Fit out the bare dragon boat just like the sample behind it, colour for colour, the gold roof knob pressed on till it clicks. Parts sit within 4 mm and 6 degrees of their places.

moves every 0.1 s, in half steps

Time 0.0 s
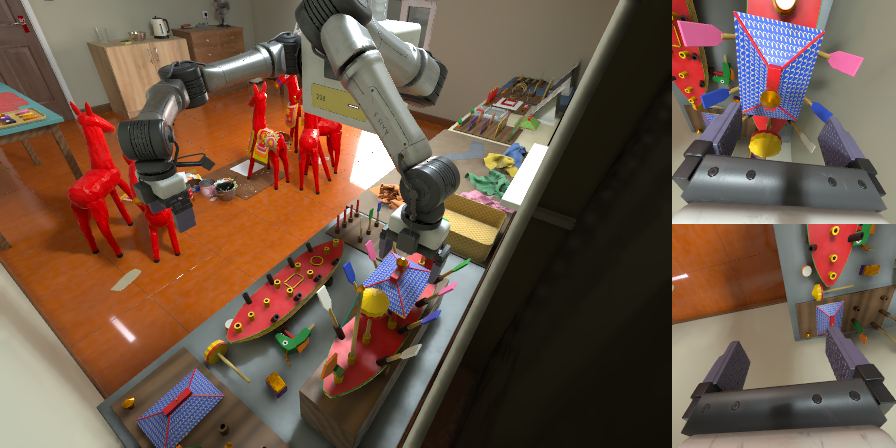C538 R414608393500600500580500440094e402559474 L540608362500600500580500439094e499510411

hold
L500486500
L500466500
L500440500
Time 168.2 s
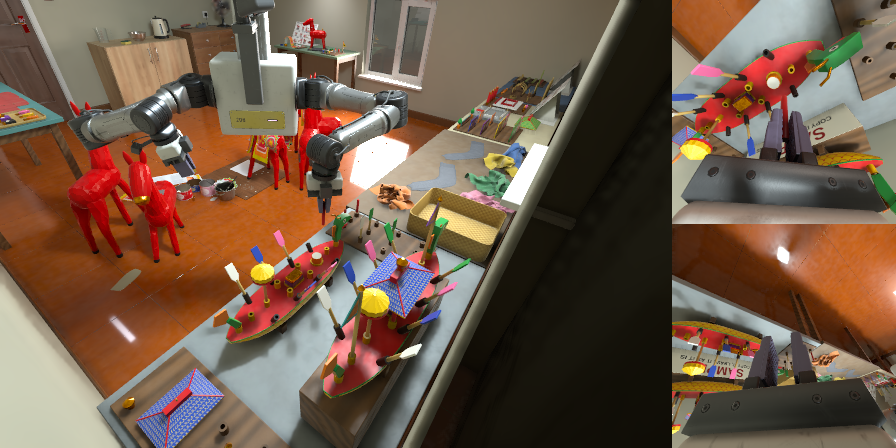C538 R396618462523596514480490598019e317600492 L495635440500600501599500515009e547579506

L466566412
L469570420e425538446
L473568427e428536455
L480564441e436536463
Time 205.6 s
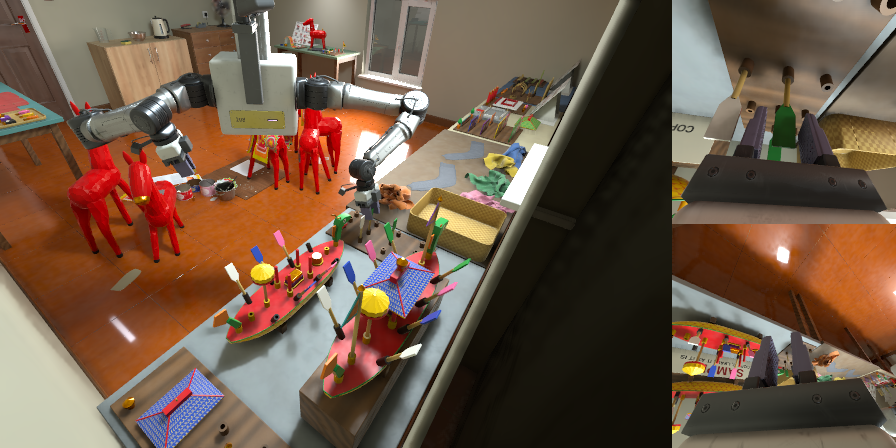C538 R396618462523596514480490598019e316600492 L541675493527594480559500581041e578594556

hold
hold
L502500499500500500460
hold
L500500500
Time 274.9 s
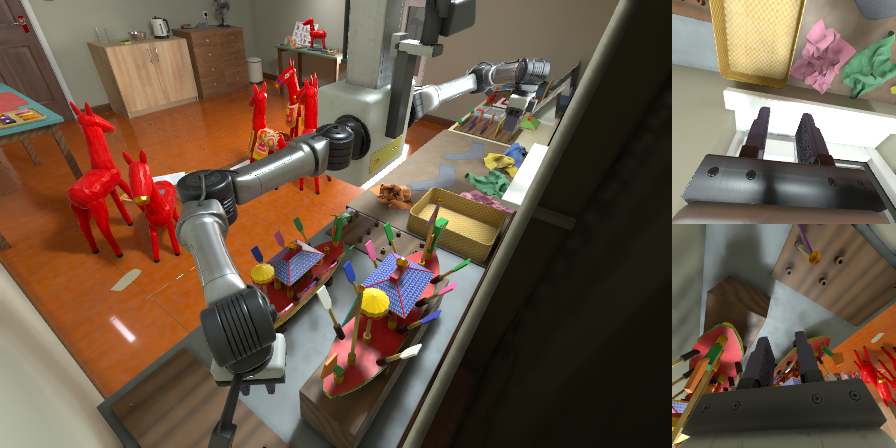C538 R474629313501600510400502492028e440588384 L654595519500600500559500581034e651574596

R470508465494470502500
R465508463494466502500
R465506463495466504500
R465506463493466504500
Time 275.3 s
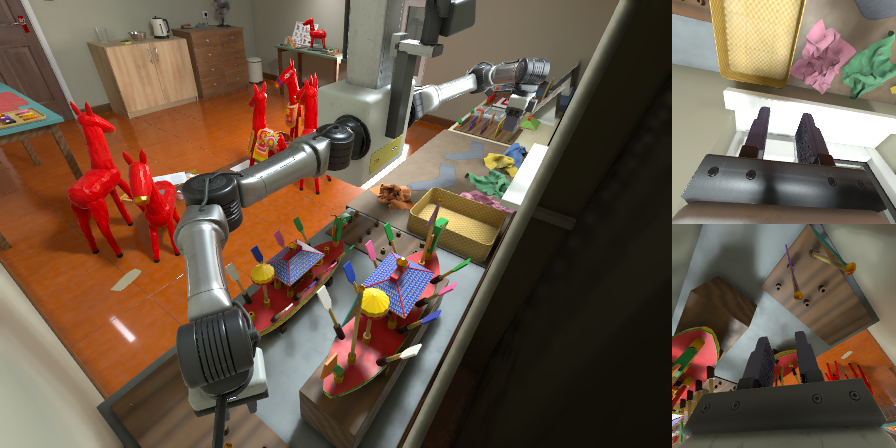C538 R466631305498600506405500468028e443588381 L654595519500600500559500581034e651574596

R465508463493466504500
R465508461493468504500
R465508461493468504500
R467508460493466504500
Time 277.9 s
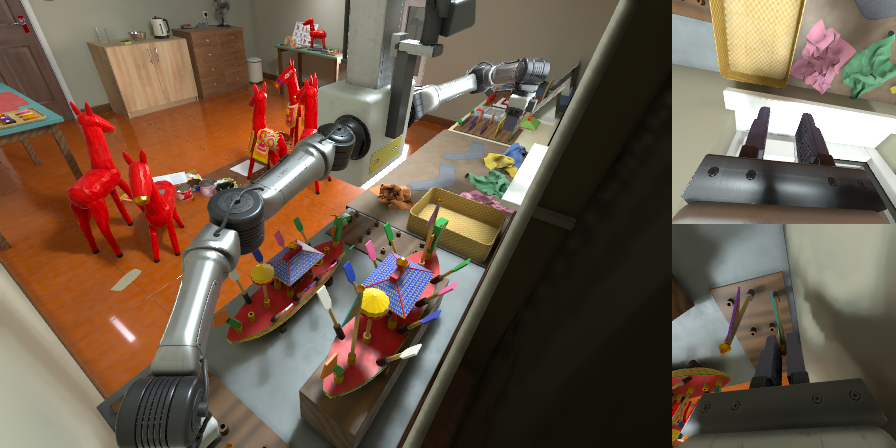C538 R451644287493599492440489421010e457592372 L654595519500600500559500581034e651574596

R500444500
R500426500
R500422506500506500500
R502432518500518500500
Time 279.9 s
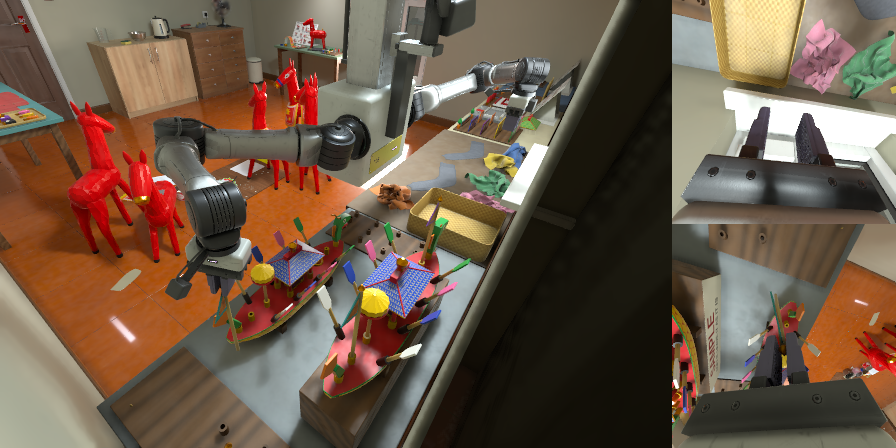C538 R451616354489599501402489518010e414575424 L654595519500600500559500581034e651574596

R502492587502538499500
R504492587501538497500
R503492583499538498500
R502494575500534500500e490496564
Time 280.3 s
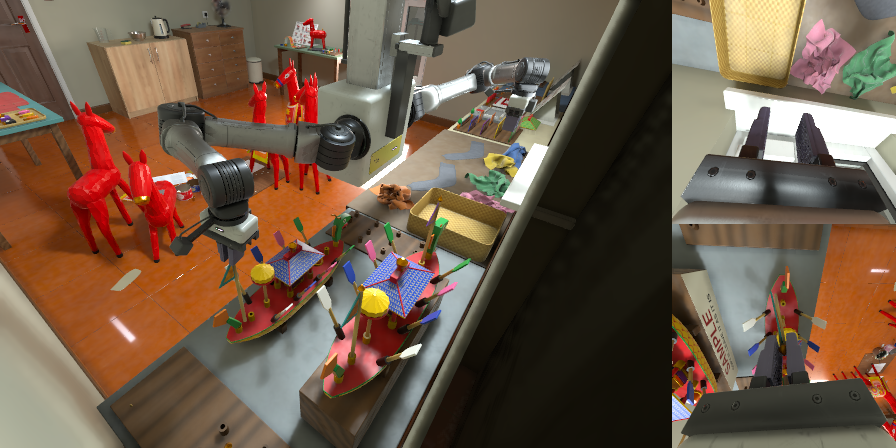C538 R451614373490599503411489544010e411573439 L654595519500600500559500581034e651574596

R501506558502528499500
R501522537501524497500
R502530520501516497500
R500526508500508500500
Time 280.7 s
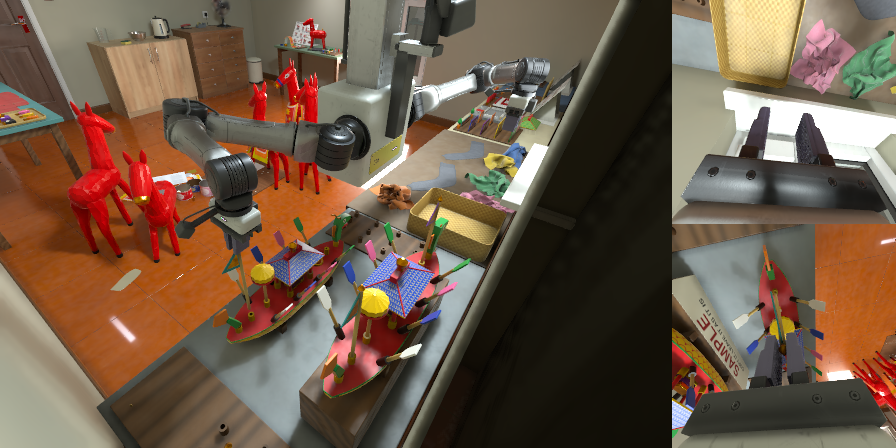C538 R451618382491599506419490558010e410574447 L654595519500600500559500581034e651574596

R500518500
R499512498
R500508500
hold
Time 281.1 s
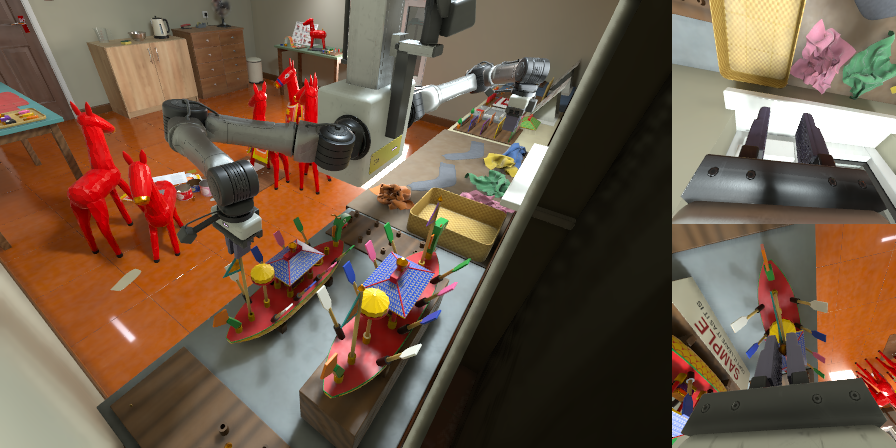C538 R451621382491599505420490559010e410574447 L654595519500600500559500581034e651574596

hold
hold
R499502498500502500500
R499506498499504498500
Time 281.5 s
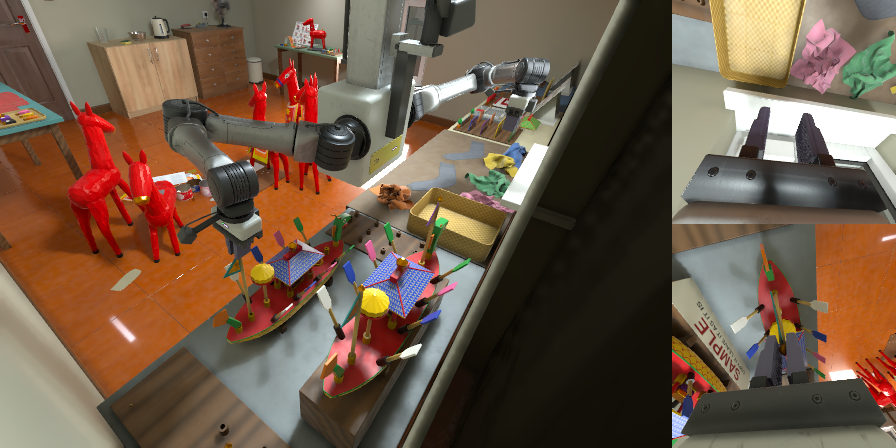C538 R451621382491599505421490560010e410574447 L654595519500600500559500581034e651574596

hold
R500504500
hold
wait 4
R500502500
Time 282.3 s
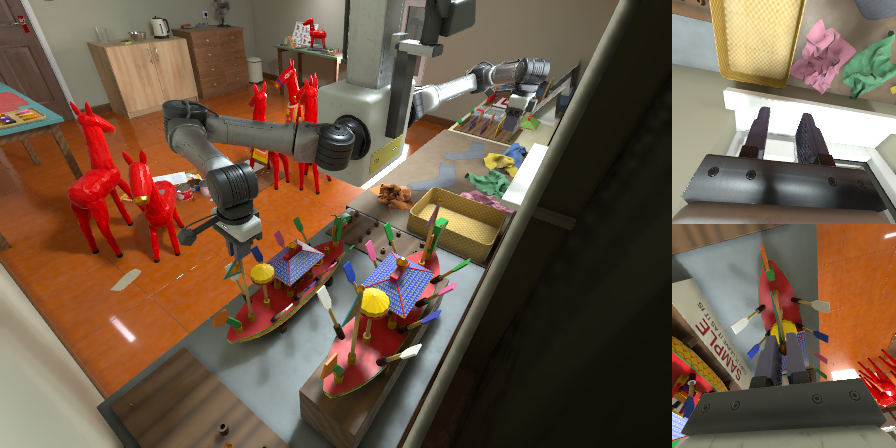C538 R451622381492600505421490561010e410575447 L654595519500600500559500581034e651574596

R500504500
R500508500
R500510500
R500510500
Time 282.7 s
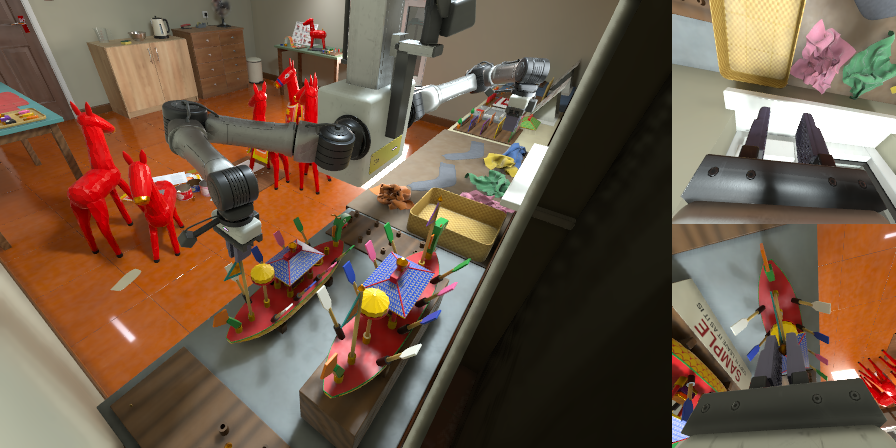C538 R451623381492600505421490561010e410575447 L654595519500600500559500581034e651574596

R500510500
R500510500e498510501
R500510500498500501500
R500510500
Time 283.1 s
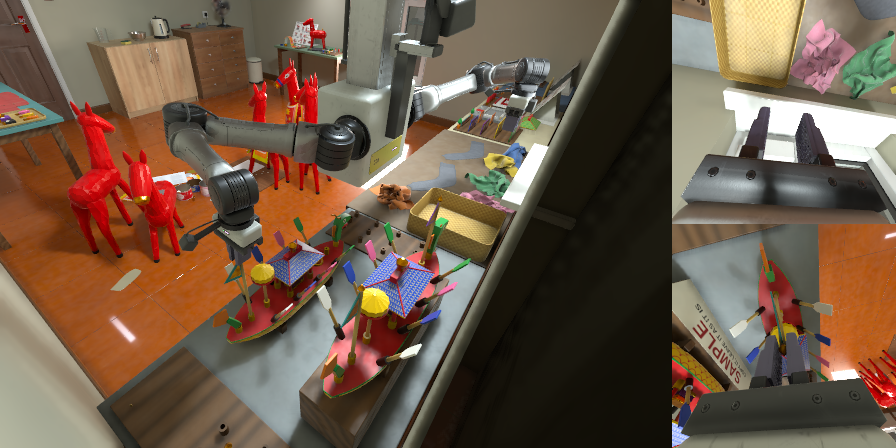C538 R451625381492600505421490561010e409576447 L654596519500600501559500581034e651574596

R500510500499500503500
R500510500499500503500
R500510500
R500508500
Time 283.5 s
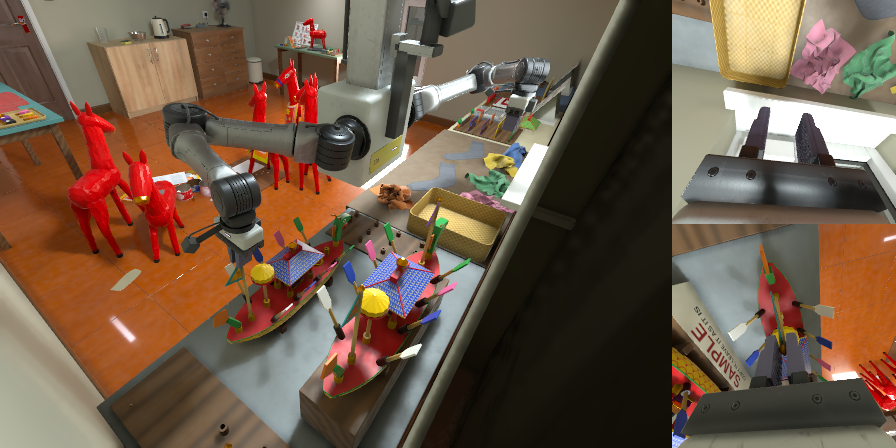C538 R451628381490599504421490561010e409577447 L654595519500600500559500581034e651574596

hold
hold
R500502500500500500518
hold
hold
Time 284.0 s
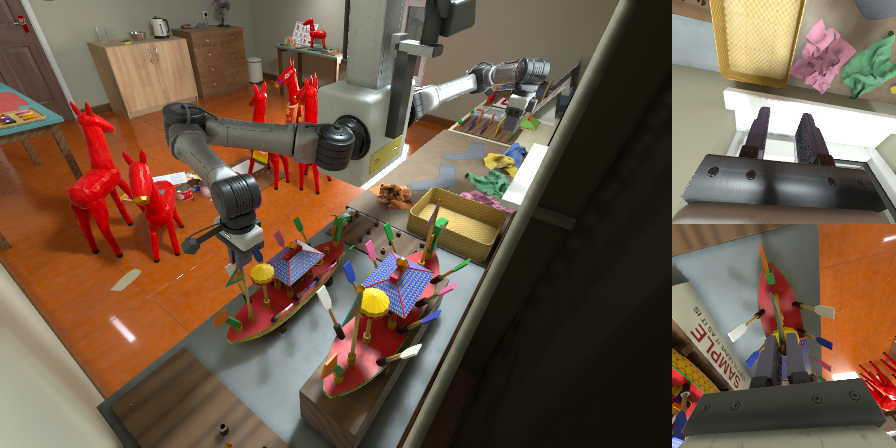C538 R451628381490599504421490561011e409577447 L654596519500600500559500581034e651574596

hold
hold
hold
R500496500
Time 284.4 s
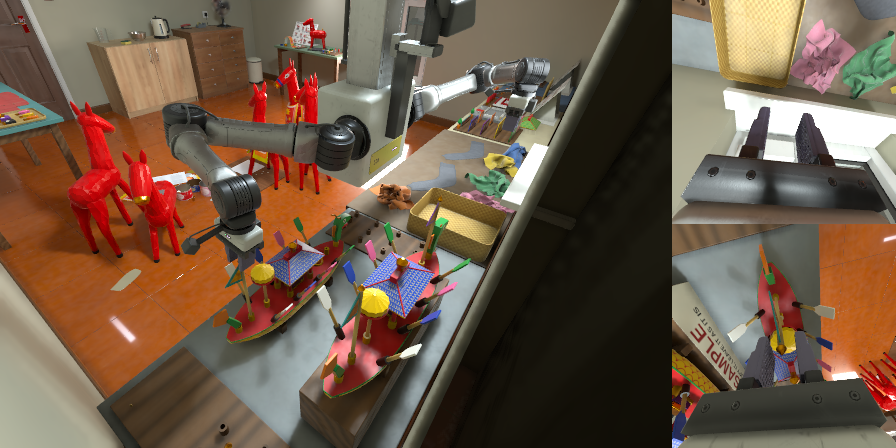C538 R451628381490599504421490561028e409577447 L654595519500600500559500581034e651574596

R500488500
R502478499
R502470499
R504466486500494500500
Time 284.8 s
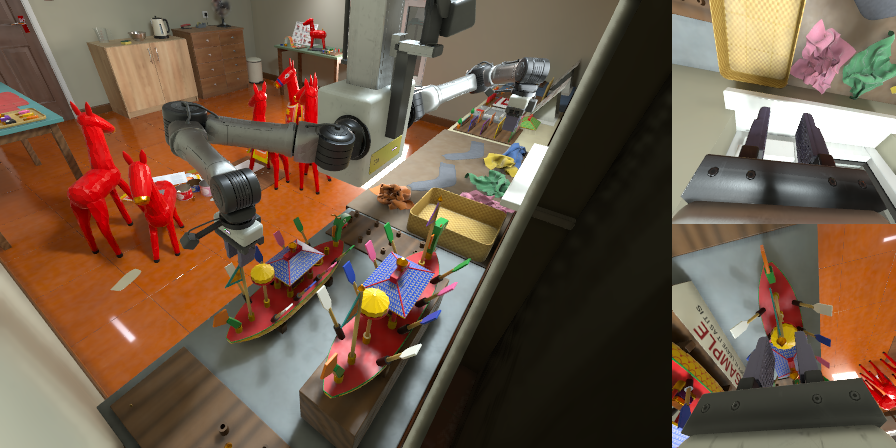C538 R452624381490599504421490561028e410575447 L654595519500600500559500581034e651574596

R508462464500482500500e505494463
R513474435500474500500e506504437
R515498412500468500500
R515516399502464499500
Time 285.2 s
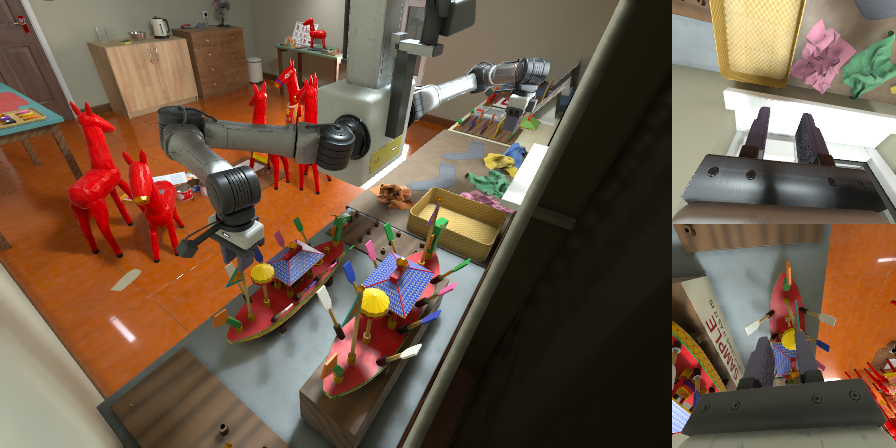C538 R454619369490599502412490546028e411575435 L654595519500600500559500581034e651574596

R514522395502464499500
R513522393500464500500
R513522393500464500500e533516412
R513522393501464502500e538522413
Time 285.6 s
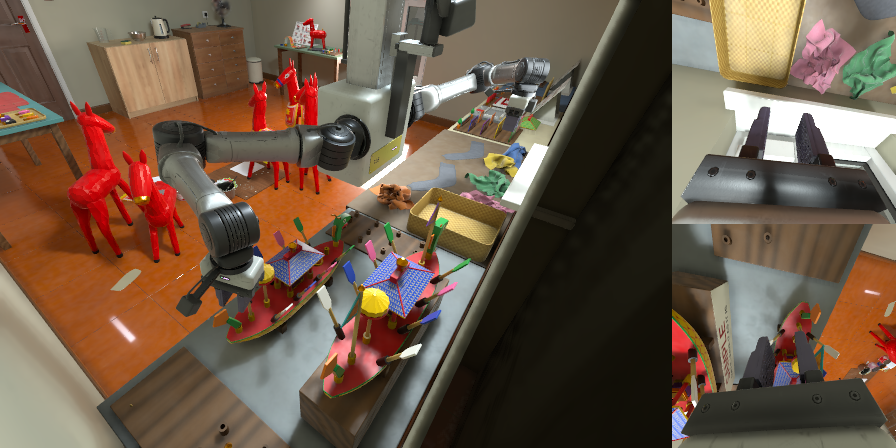C538 R457624347490600501403490521028e418577415 L654596519500600501559500581034e651574596

R516522395501464502500
R516522395498464501500
R513524393498464501500
R511522394500466500500
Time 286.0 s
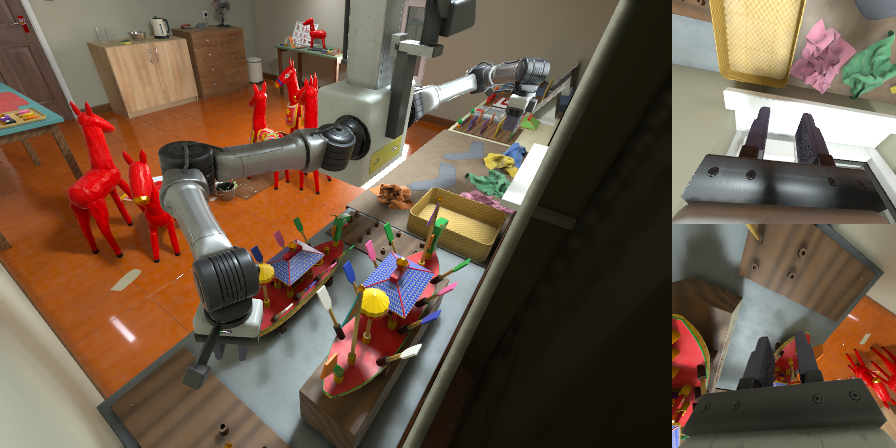C538 R460628324490599499401490495028e428581398 L654595519500600501559500581034e651574596

R513522393500466500500
R514522397498466501500
R513520406499468503500
R507526427499472503500
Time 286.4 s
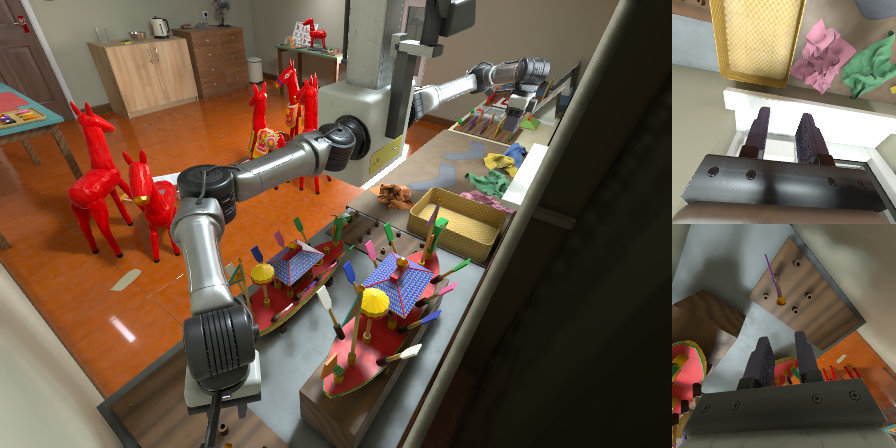C538 R464633303490600498405490471028e443586382 L654595519500600501559500581034e651574596

R502536453498478501500
R497542476498486501500
R495540489
R497532497
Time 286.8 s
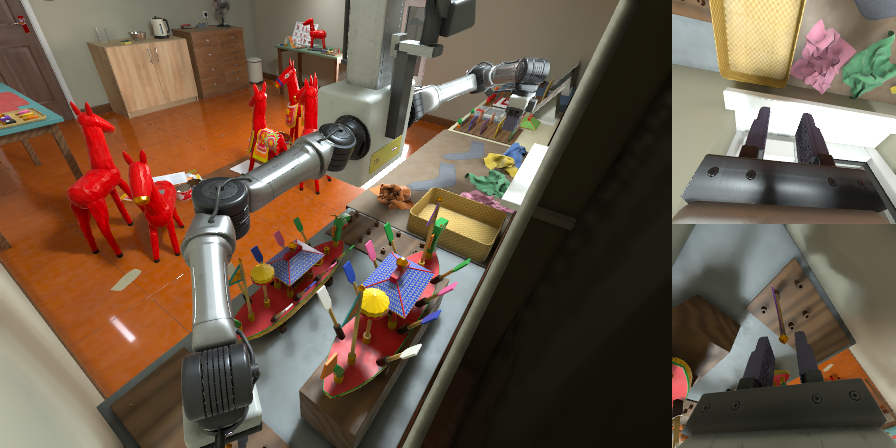C538 R464641296490599496409490461028e449589377 L654595519500600501559500581034e651574596

R497522499500498500500
R497512499
R497506499
hold
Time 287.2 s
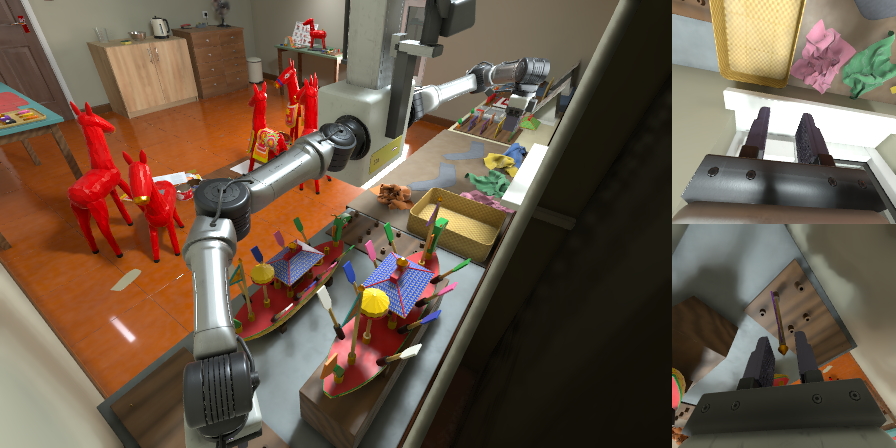C538 R463644296491599496409490460028e449589377 L654595519500600500559500581034e651574596

hold
hold
R500500500500500500472
hold
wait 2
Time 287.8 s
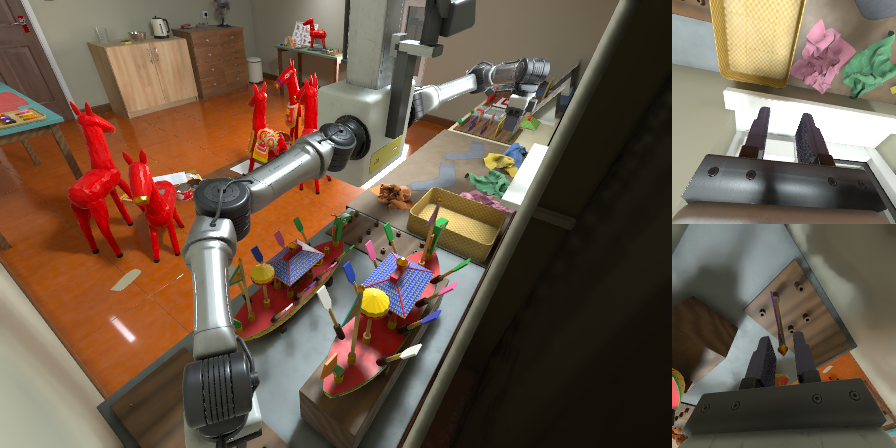C538 R463644296490599496409490460020e449589377 L654595519500600500559500581034e651574596

hold
hold
hold
hold
R501488502
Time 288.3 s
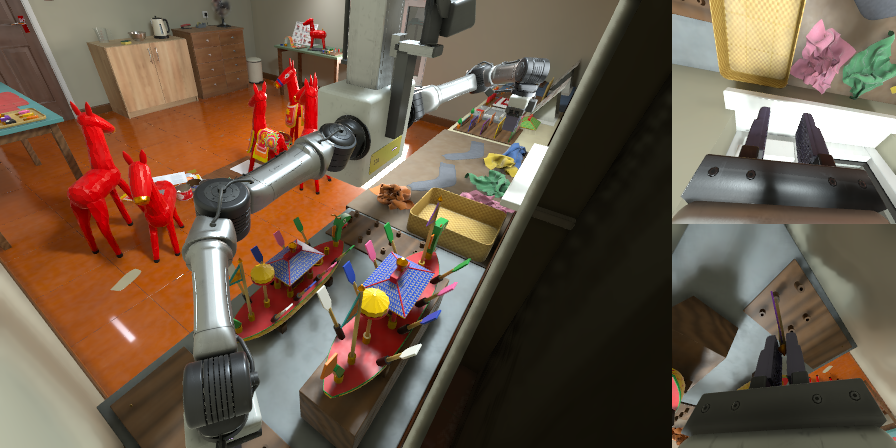C538 R463644296490599496409490460010e449589377 L654595519500600500559500581034e651574596

R501468502
R500444500
R499424498
R504418505500502500500
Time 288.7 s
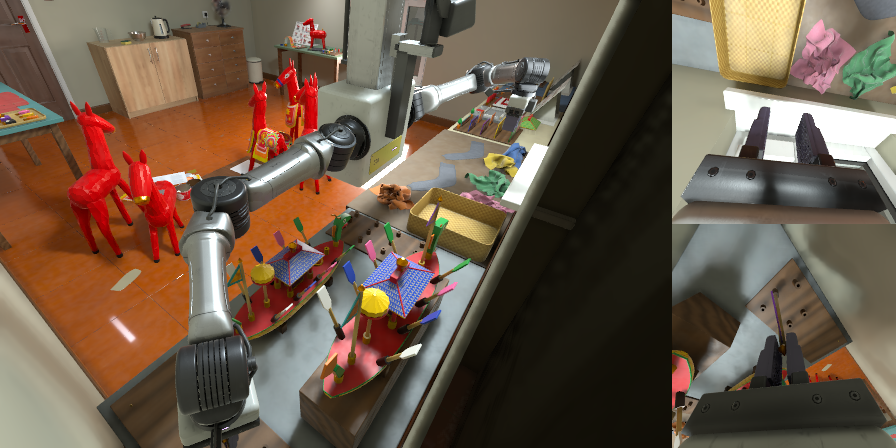C538 R463633296491599496409490460010e448588377 L654595519500600500559500581034e651574596

R513420515500504500500
R527428532501506502500
R543434550501508502500
R553438563500508500500
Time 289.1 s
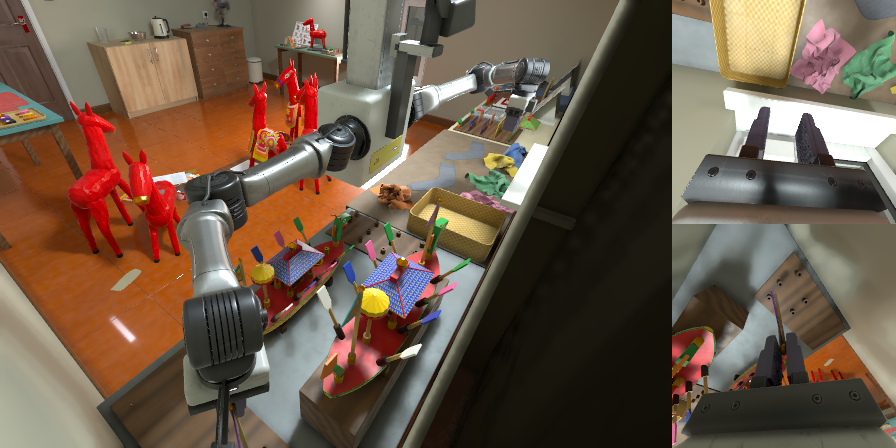C538 R469617303490599496407489464010e445586380 L654595519500600500559500581034e651574596

R557438568501508497500e478500515
R557438568502508499500
R558438566502508499500
R552446559502506499500
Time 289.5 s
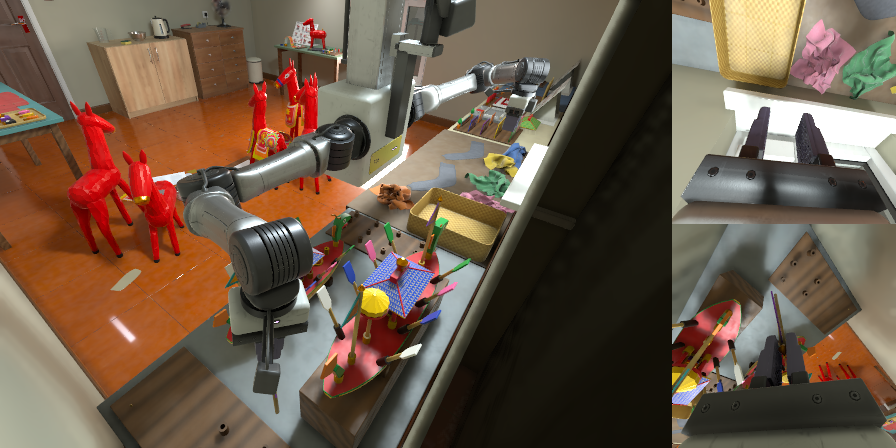C538 R480604317490599496405489469010e442586382 L654595519500600500559500581034e651574596

R540456548502506499500e501484502
R533464540502506499500e498470507
R533466538e498460507
R539460544502504499500e500460506
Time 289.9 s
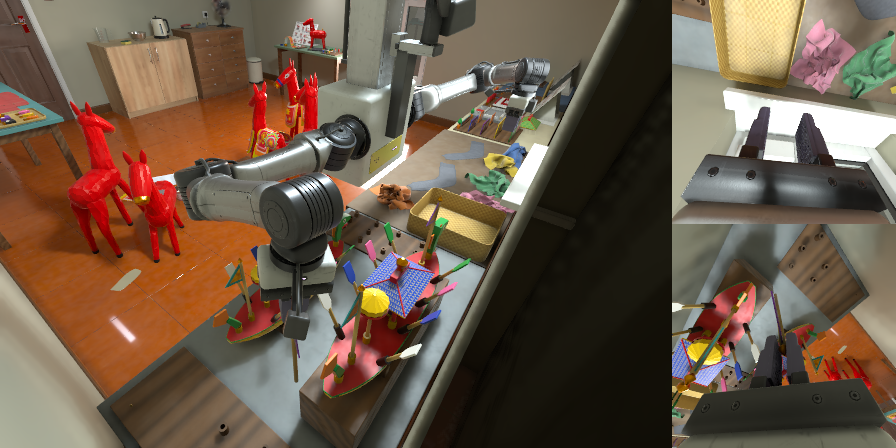C538 R488595326490599497404489473010e442580383 L654596519500600501559500581034e651574596

R545452549500506500500e500452508
R545452551500506500500e504448507
R543456550502506499500e503452510
R534460542501506497500e505454509
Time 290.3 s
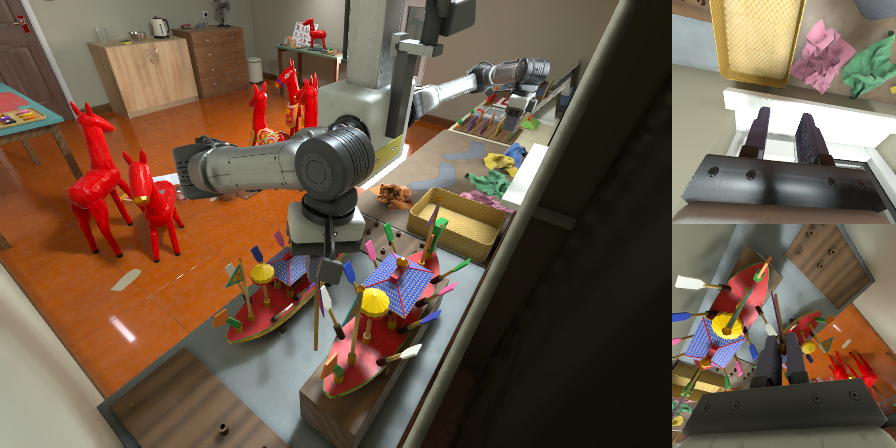C538 R497585337489599498403489477010e442570385 L654595519500600501559500581034e651574596

R527470532e504456511
R519480521e504460511
R509490510500502500500
hold
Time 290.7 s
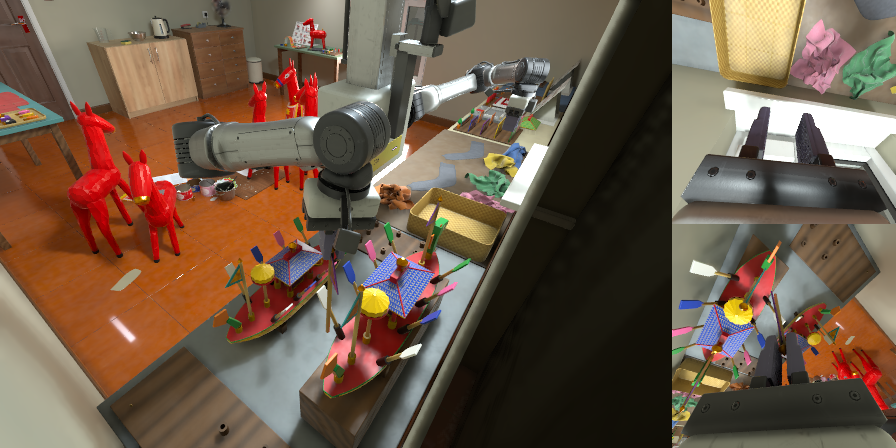C538 R501581342489599498403489479010e443562387 L654595519500600501559500581034e651574596

hold
hold
B493500494
B481500482
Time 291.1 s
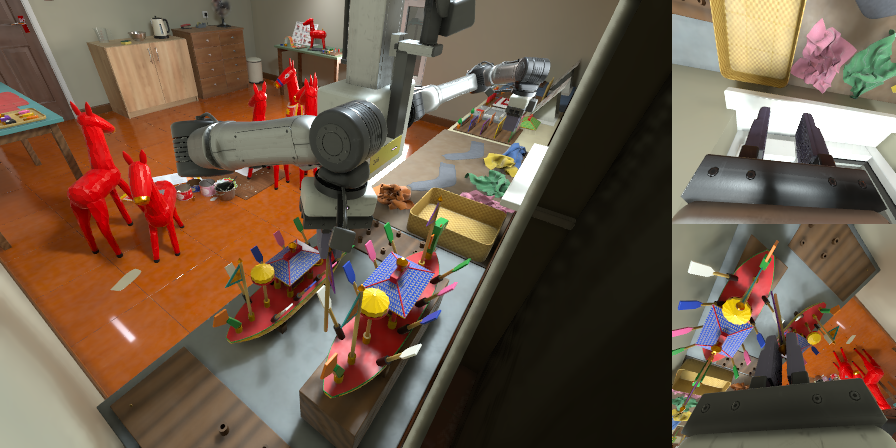C538 R498581343490599498403489480010e442562388 L653595518500600500560500580034e651574596

B467500467
R493502504 B454499455
B445497447
B439495442
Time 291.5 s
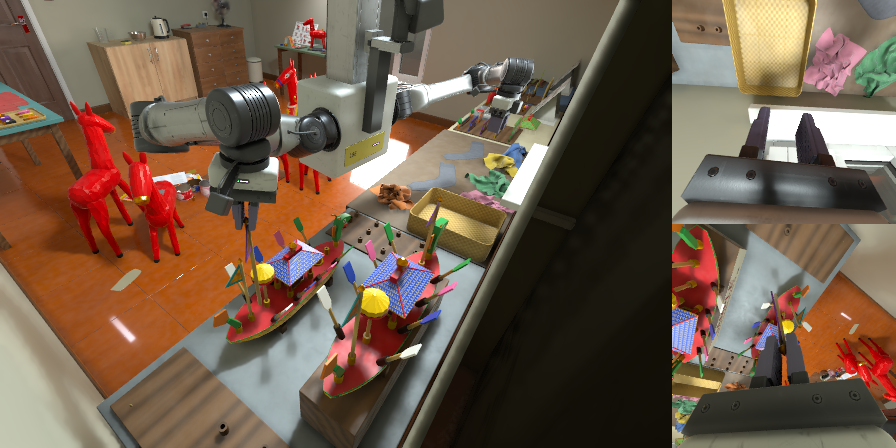C538 R466581357489599499401489492010e413563409 L639595514500600501568500573034e646574591

B439493440
B442490443
B450489450
B460490459
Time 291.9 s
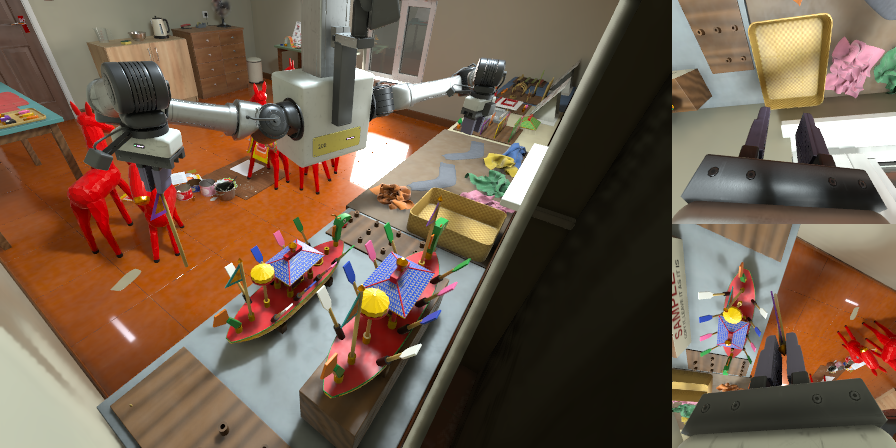C538 R414581385489599501401489510010e376563443 L614596507500600501581500559034e636574583

B473492472
B487495486
hold
hold
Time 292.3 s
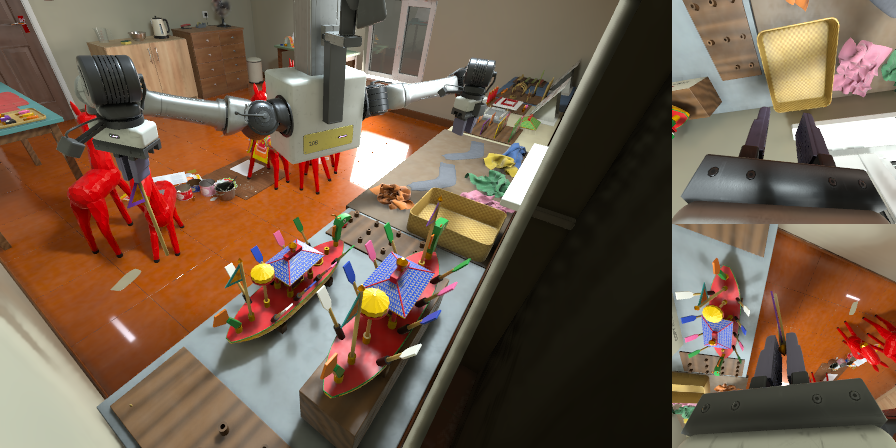C538 R405581391489599502401489513010e365563454 L609596505500600500583500556034e632574580

hold
hold
hold
hold
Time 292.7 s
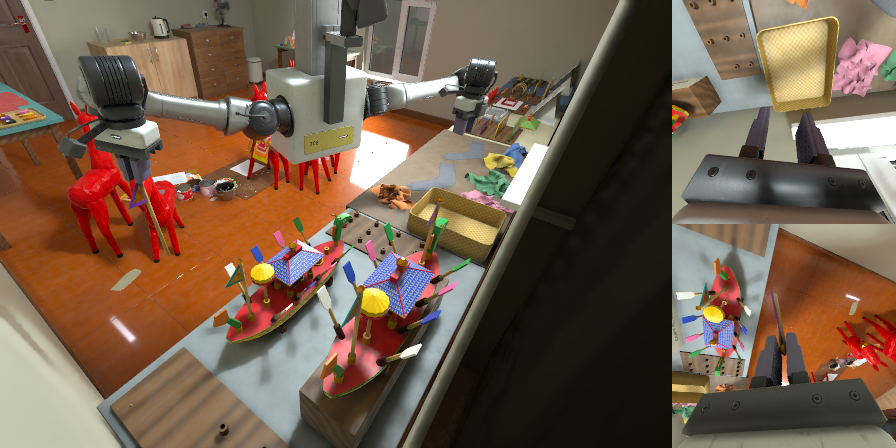C538 R405581391489599502401489513010e366563453 L609596506500600500583500556034e632574580

hold
R518500511500502500500e502480508
R538498522500504500500e507458517
R557498535500508500500e517430526
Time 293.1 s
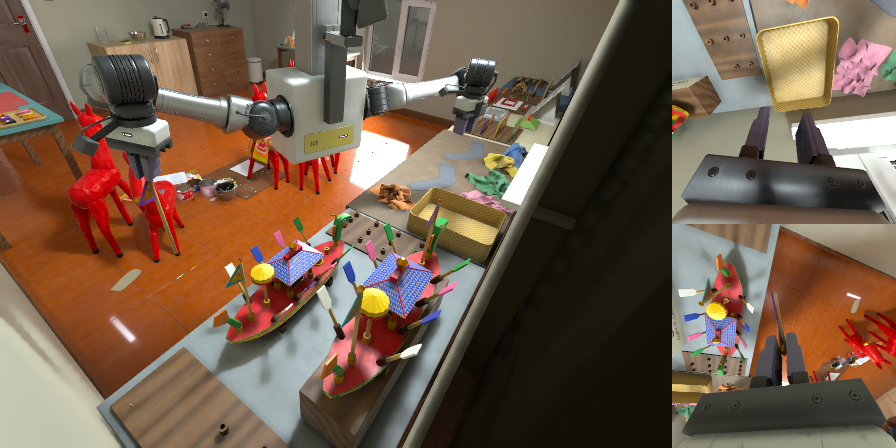C538 R410581394489599502402489515010e366558455 L609596506500600501583500556034e632574580

R572500543500510500500e527414532
R586500549499512498500e529424520
R594500555499512498500
R599500557499512498500
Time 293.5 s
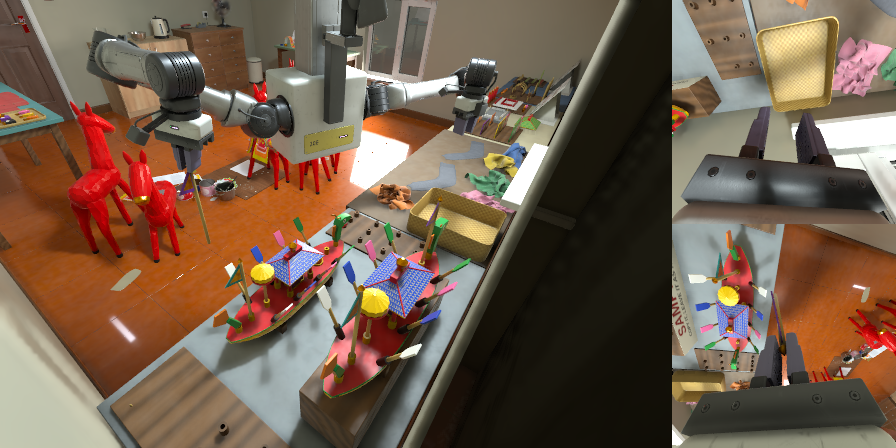C538 R428581405489599502404489524010e372543459 L609595506500600501583500556034e632574580

R599500557501514497500
R597500558501514497500
R597500558500512500500e548452487
R599500557500512500500e556452485
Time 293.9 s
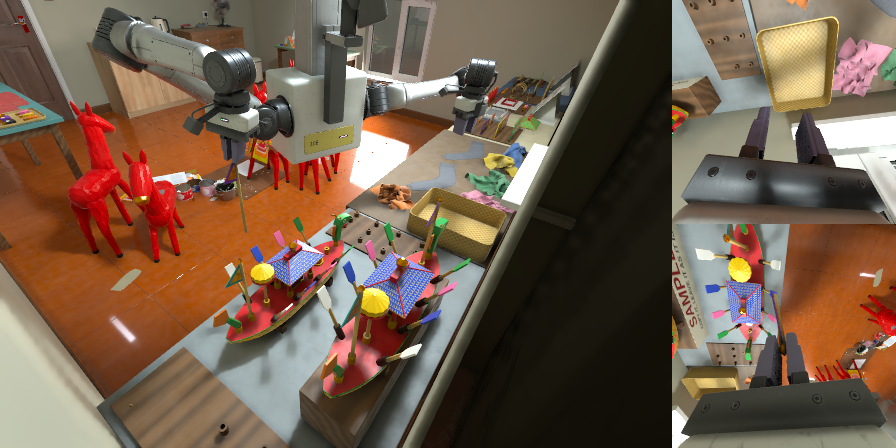C538 R449581417489599503406488533010e382532457 L609596506500600501583500556034e632574580

R599502557501514497500
R597510558501514497500e566454482
R595520556499512498500e561476460
R592534553499512498500e559498440
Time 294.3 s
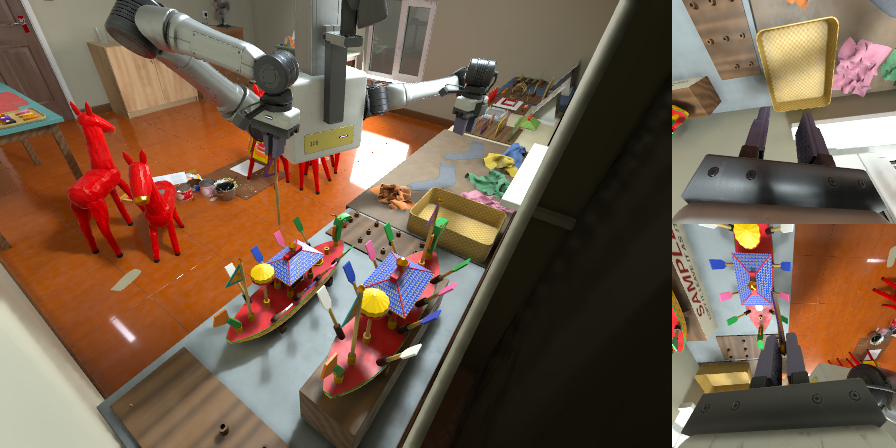C538 R469584429489599503410489541010e395523452 L609595506500600501583500556034e632574580

R589546550501514497500e562508430
R582560548501514497500e567516427
R575570546501514497500e573522425
R572576543499512498500e581528425
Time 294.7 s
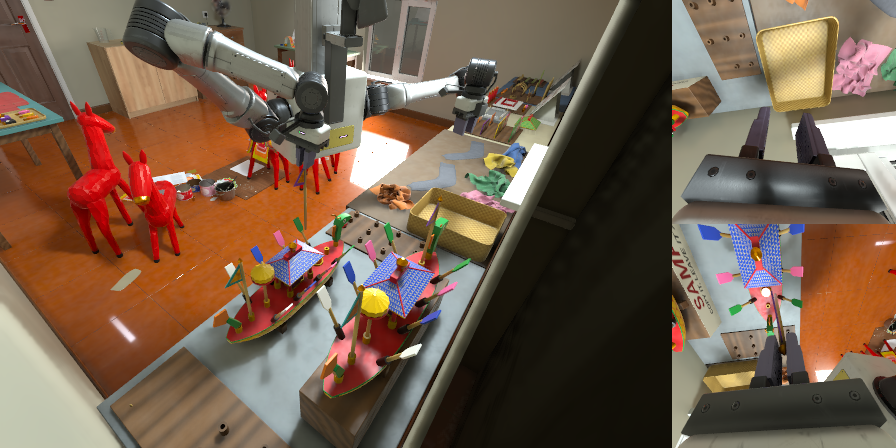C538 R486597439490599505414489550010e410525438 L609595506500600501583500556034e632574580

R569576539499512498500e588536425
R564574537502512499500e584546428
R556566533501512497500e577550438
R539560524499510498500e560540456
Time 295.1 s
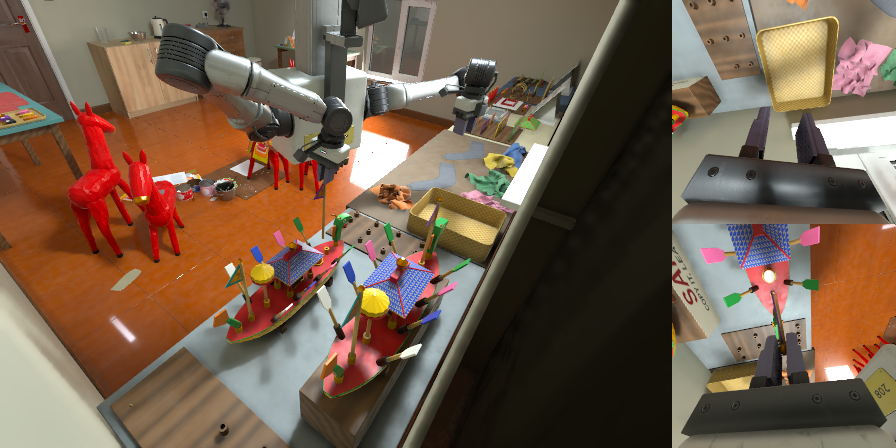C538 R498612447491599505419489557010e429533423 L609595506500600501583500556034e632574580

R521554512499506498500
R508542506500504500500
R503528501
R502514499
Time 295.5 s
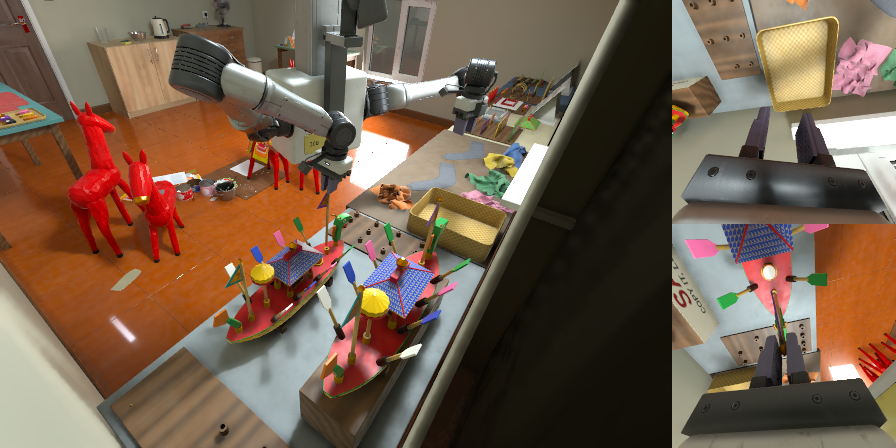C538 R500620448491599506420489559010e436537420 L609595506500600501583500556034e632574580

R499508498
hold
R500502500
hold
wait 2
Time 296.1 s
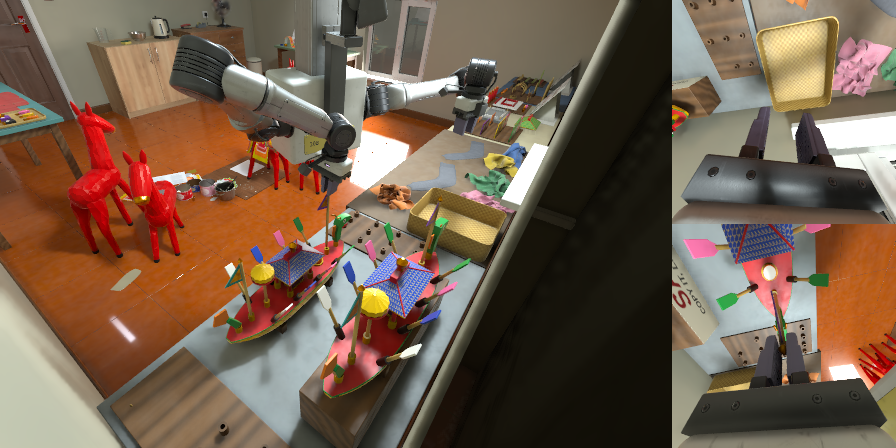C538 R500621448491599506420489559010e436537420 L609595506500600500583500556034e632574580

R499504498499500498500
R499506498
R500504500501500497500
R500502500
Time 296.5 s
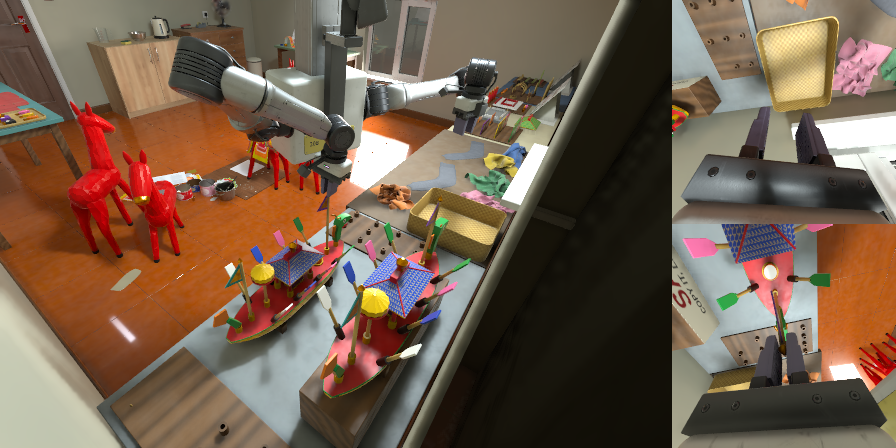C538 R500622448492600506420490559010e436538419 L609595506500600500583500556034e632574580

R500502500
hold
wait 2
R499500498
R497500497
